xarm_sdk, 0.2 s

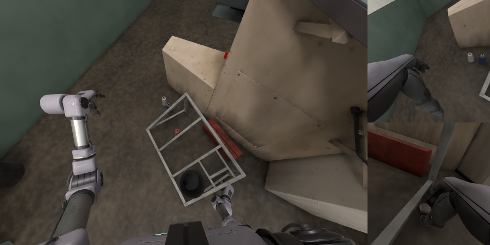R 98 -300 21, 36 10 -93, 52 -85 12, 43, tips 15 18 124, 23 76 125, 5 76 125, -13 76 122, -34 76 109. L 592 425 502, 0 0 -100, -100 0 0, 96, tips 15 12 123, 26 -105 124, 5 -106 125, -16 -106 122, -40 -102 103. Base. Camera 216 -5 1099, 36 -3 -93, -9 -100 0
right.set_servo_cartesian([97.9, -300.0, 21.0, 172.8, -21.0, 34.3])
right.set_gripper_position(377)
right.move_thumb(14.8, 18.3, 124.3)
right.move_index(23.1, 75.8, 125.3)
right.move_middle(5.0, 76.1, 125.2)
right.move_ring(-13.4, 76.3, 121.5)
right.move_little(-34.2, 76.3, 109.3)
left.set_servo_cartesian([592.0, 425.2, 502.0, -180.0, 0.0, -90.0])
left.set_gripper_position(850)
left.move_thumb(15.0, 12.0, 123.1)
left.move_index(25.9, -105.4, 124.4)
left.move_middle(5.0, -106.2, 125.3)
left.move_ring(-16.1, -106.3, 121.7)
left.move_little(-39.7, -102.0, 103.2)
base.move(0.0, 0.0, 0.0)

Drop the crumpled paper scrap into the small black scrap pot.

right.set_servo_cartesian([98.1, -299.9, 18.5, 172.8, -20.9, 34.3])
right.set_gripper_position(380)
right.move_thumb(14.8, 18.0, 124.3)
right.move_index(23.3, 75.1, 125.3)
right.move_middle(5.0, 76.6, 125.2)
right.move_ring(-13.6, 76.1, 121.5)
right.move_little(-34.3, 76.7, 109.3)
left.set_servo_cartesian([592.2, 424.9, 502.0, -180.0, 0.0, -90.0])
base.move(0.1, 0.1, 0.0)
